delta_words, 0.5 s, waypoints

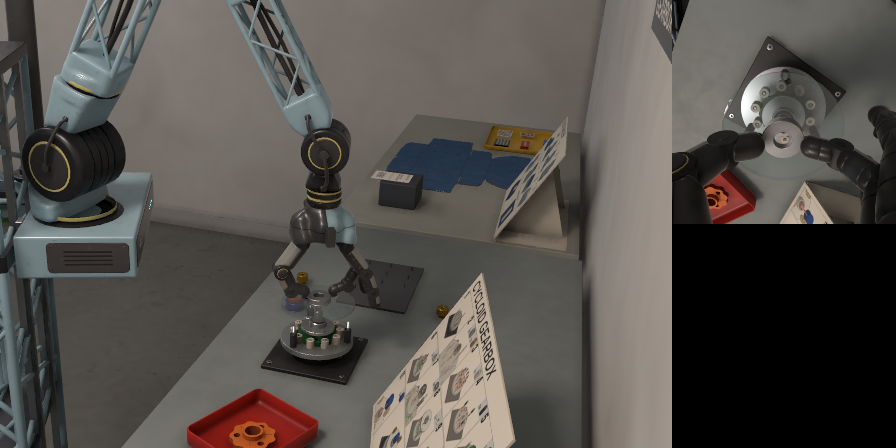R 4 666 1310, 0 100 0, 97 0 24, 34, tips 0 -31 158, 30 95 176, 0 26 161, -30 94 176. Camera 792, 2 37 93, 100 -5 0

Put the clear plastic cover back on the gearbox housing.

R right 1 down 8 tipaway 0 close 15t500509496i500500500m500486493r500500500
